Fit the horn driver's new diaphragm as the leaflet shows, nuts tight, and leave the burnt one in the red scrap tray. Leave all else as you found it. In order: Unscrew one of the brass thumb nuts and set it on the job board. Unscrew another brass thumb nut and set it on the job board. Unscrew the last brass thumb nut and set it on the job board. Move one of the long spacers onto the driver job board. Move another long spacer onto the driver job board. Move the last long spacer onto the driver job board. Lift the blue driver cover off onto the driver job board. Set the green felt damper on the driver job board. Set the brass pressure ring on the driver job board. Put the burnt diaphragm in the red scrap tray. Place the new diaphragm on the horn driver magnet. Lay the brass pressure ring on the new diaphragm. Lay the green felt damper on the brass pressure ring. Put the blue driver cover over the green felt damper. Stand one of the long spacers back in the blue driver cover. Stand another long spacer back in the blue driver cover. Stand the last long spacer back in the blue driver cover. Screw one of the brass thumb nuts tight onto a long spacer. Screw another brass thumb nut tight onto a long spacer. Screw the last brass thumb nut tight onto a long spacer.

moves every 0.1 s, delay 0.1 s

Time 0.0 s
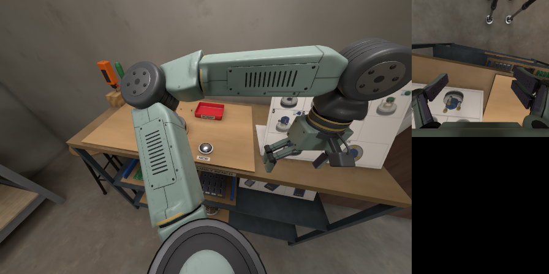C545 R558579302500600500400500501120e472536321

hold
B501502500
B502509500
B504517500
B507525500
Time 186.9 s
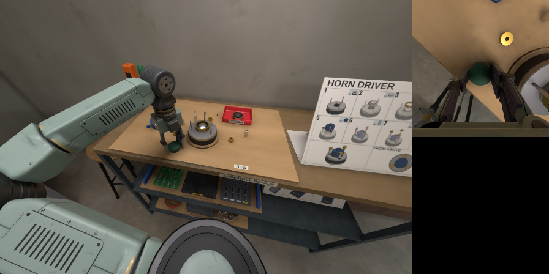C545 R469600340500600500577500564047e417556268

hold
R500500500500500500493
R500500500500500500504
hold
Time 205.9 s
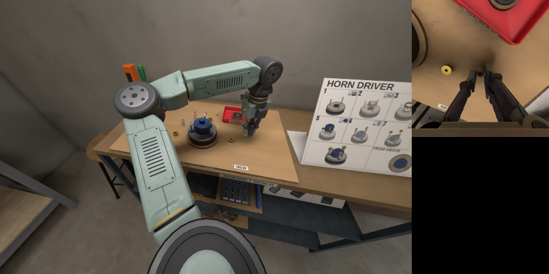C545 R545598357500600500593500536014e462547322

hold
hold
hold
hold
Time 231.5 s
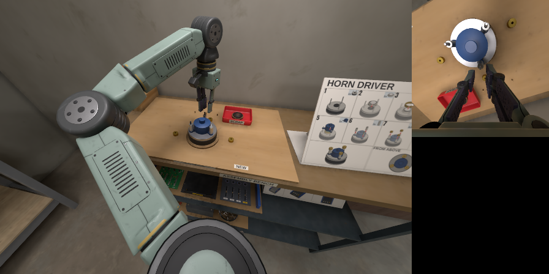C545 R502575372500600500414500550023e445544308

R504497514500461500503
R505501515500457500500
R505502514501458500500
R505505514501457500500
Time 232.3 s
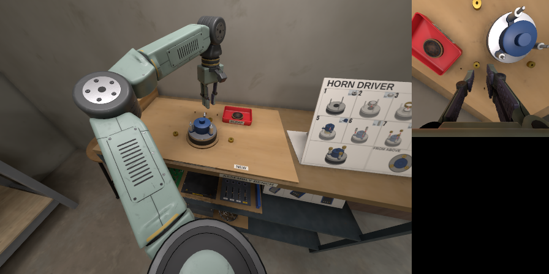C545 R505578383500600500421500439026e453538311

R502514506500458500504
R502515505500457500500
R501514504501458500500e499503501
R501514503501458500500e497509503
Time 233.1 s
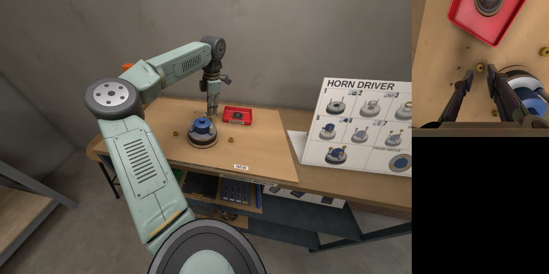C545 R506592386499600500541501409031e453543314

R500513500500489499500
R500507500500496500497
hold
hold
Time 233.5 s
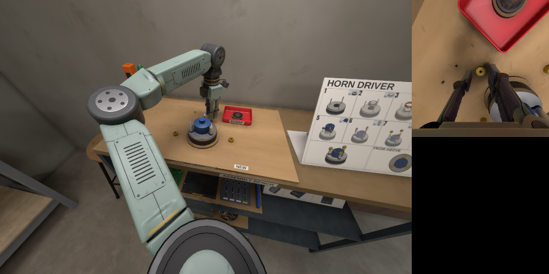C545 R506596386500600501550501414032e452546315

hold
hold
R499508500
R499515499499500499500
R499514499
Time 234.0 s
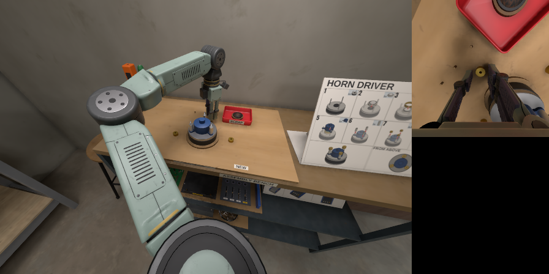C545 R506599386500600500550500413032e451548315

R499509500
R500505500
R500502500
hold
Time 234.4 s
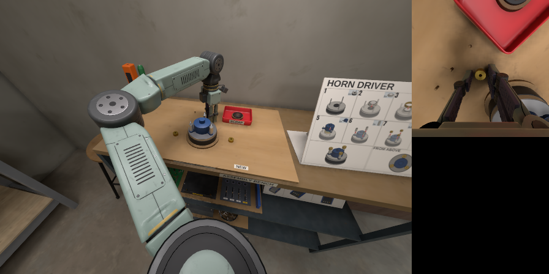C545 R506602386500600500550500413032e451549315

R500499500500501500479
hold
hold
hold
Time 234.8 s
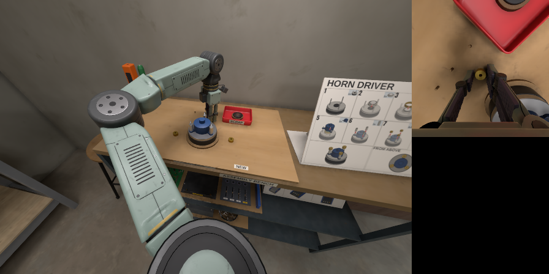C545 R506602386500600500549499413022e451549315

hold
hold
hold
hold
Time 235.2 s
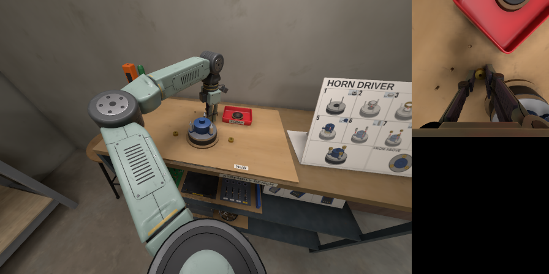C545 R506602386500600500549499413021e451549315

hold
hold
R500490500500493500500
R500480499500484500500
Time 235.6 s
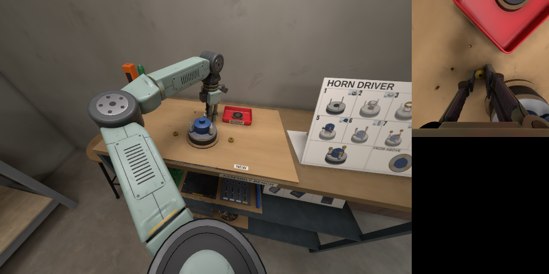C545 R506600386500600500553499415020e451548315

R500477499500472500500
R500479499500462500500
R500482499500458501500e503494499
R500483498500458501500e502496499
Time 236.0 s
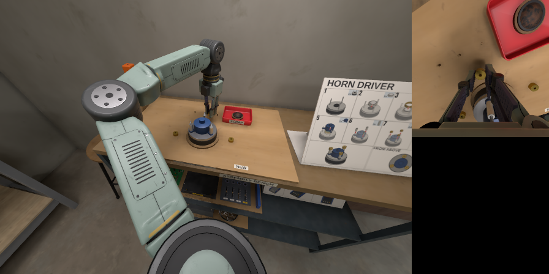C545 R506591386500600500588500452020e453543314

R499483498500457500500e502494498
R498482497500458500500e501496498
R498482495500457500500e501492496
R498483494500456500500e500493496
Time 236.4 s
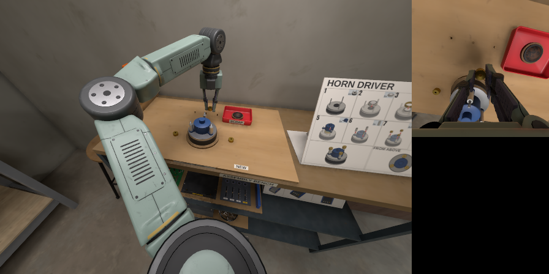C545 R505583384500600500599500516020e453539312

R498484493500457500500e499496497
R497485492499457500500e499491494
R496486490499457500500e496494493
R495487488500457500500e494496493
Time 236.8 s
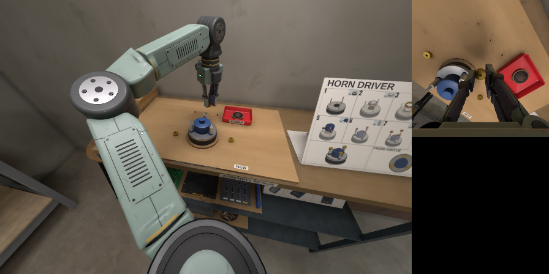C545 R504576380500600500569500573020e452537310

R494492486500457500500e492497491
R494495485499458500500e490499491
R493497482499458500500e488497488
R493500481499461500500e486502489
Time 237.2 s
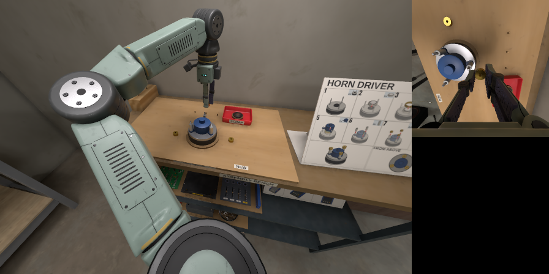C545 R501574373500600500510500599020e447536305

R495505486500475500500e488507493
R497508492500488500500e491506495
R498506496
hold
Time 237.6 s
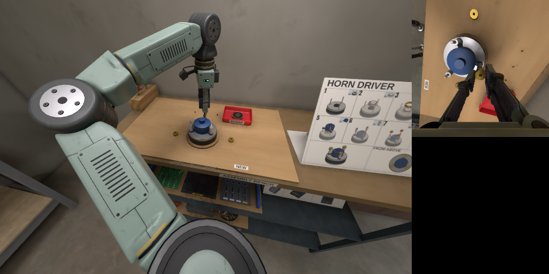C545 R500576369500600500486500599020e443538302

hold
hold
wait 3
R500500500500495500500
R500501500500488500500
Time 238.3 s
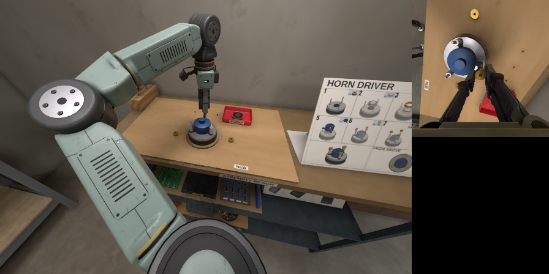C545 R500576369500600500483500599020e443537302

R500502500500487500500
R500503500
R500504500
R500505500
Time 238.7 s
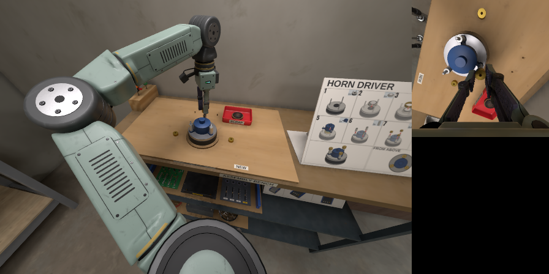C545 R500577369500600500472500596020e444537301

R500505500
R500504500
R500504500
R500504500
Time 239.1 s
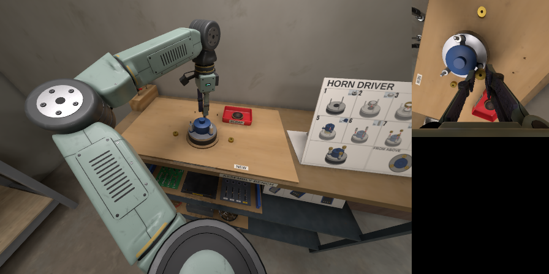C545 R500579369500600500472500596020e443538302

R500503500
hold
hold
R500501500500512500500
R500501500500527500500
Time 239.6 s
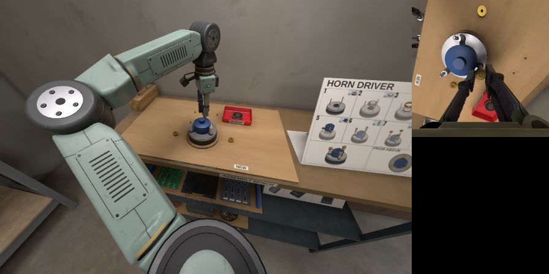C545 R500580369500600500474500597020e443538302

R500501500500540500500
R500501500500550500500
R500501500500553500500e498518509
R500501500500553500500
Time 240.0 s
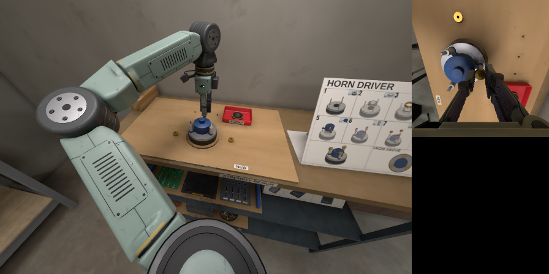C545 R500580369500600500528500596020e442542304

R500501500500555500500e500509505
R500501501500556500500e500503502
R500501501500556500500
R500501501500555500500e500500500
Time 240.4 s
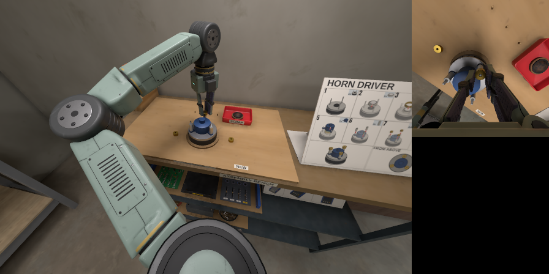C545 R500580369500600500593500536020e441548307

R501501501500554500500
R501501501500554500500e500499499
R501501501500554500500e501496499
R501501501500555500500
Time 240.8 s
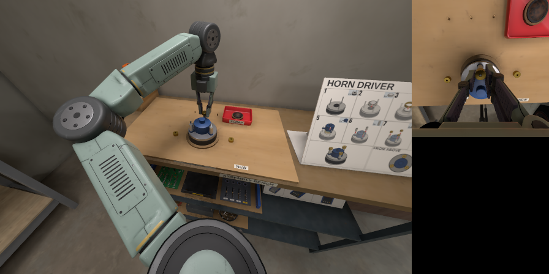C545 R500580369500600500590500456020e441547306

R501501501500555500500e500499500
R501501501500554500500
R502502501500554500500e500498498
R502502501500554500500
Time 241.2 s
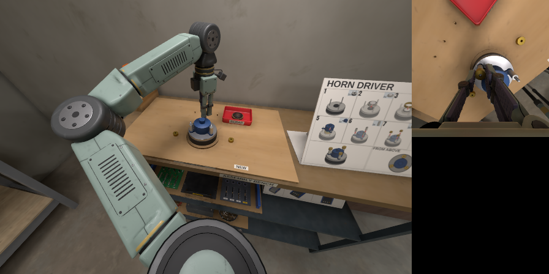C545 R499580369500600500538500407020e441548307

R501501500500555500500e499504501
R501501500500555499500e499499499
R501501500500554499500
R501501500500554500500e500498499
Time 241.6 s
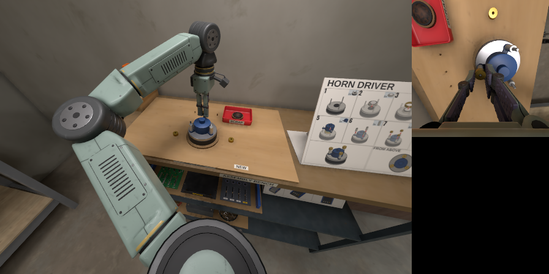C545 R500580369500600500449500414020e441548307

R501501500500555500500e500498499
R501501500500555500500e500499499
R501501500500554500500e500500500
R501501500500552500500
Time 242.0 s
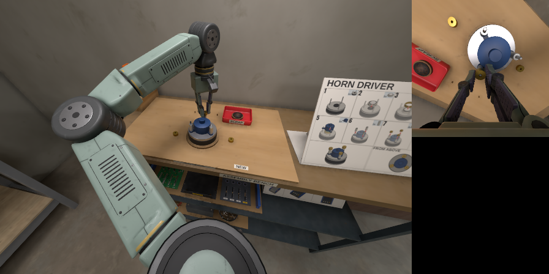C545 R500580369500600500405500470020e441547306

R501501500500544500500
R501502499500533500514
R501502500500518500507
R500501500500506500500
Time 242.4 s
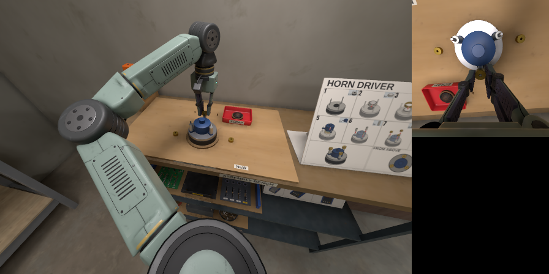C545 R500580369500600500407500537023e441551308

hold
R500500500500498500500
R500500500500487500500
R500500500500474500500
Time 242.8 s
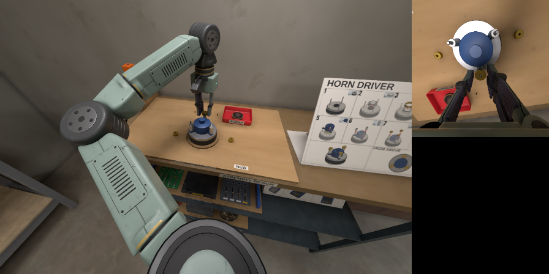C545 R500581369500600500407500536028e441551308

R500500499500461500500e500487493
R500500499500452500500
R500500500500448500500
R500500501500446499500
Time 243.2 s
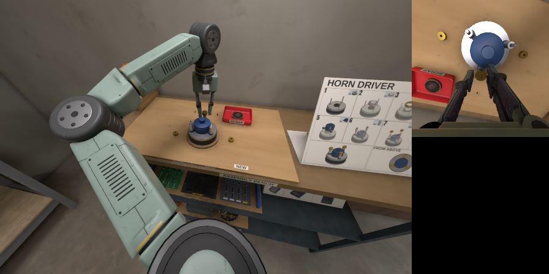C545 R500580369500600500403500474028e441544305

R500500500500447499500
R500499500500447500500
R500499500500446500500e501491496
R500500500500446500500e500495497
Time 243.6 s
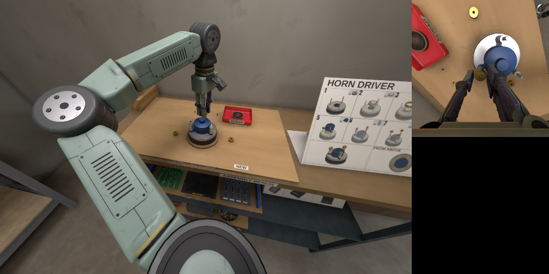C545 R500580369500600500452500412028e442539302

R500501500500446500500e499502500
R500500500500446500500
R500500500500446500500e500499499
R499499500500446500500e500500500
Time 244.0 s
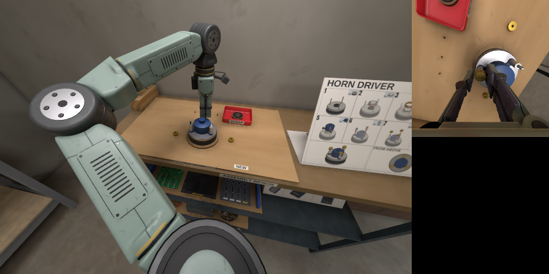C545 R500580369500600500532500405028e443538302

R500500500500447500500e500502501
R500500500500446500500e500500500
R500500500500446500500e500501501
R500500500500446500500e500499500
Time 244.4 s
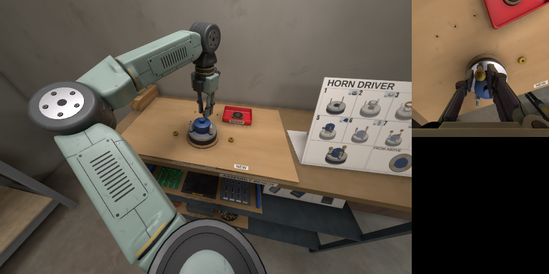C545 R500580369500600500586500449028e443539302

R500500500500446500500e500501501
R500500500500446500500e500500500
R500500500500447500500e500501501
R500500500500447500500e500500500
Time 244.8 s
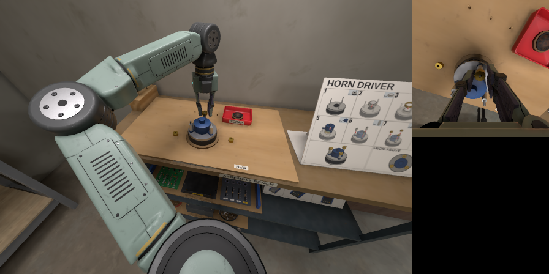C545 R500580369500600500593500538028e442539302

R500500500500446500500e501497498
R500500500500446500500e500500500
R500500500500445500500e500499500
R500500500500448500500e500501501
